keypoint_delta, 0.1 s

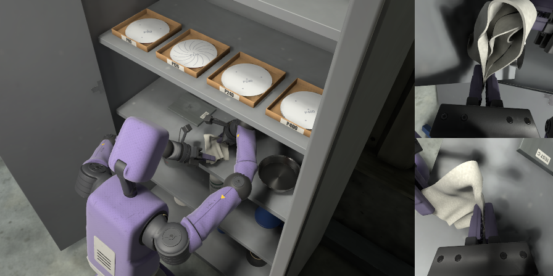R 44 1046 919, -43 82 37, 16 -33 93, 3. L 9 1073 850, 87 47 13, 48 -81 -34, 5. Camera 1110, 0 75 66, 100 0 0

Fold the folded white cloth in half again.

R500500501496507476504491522 L500500500502496498497503501
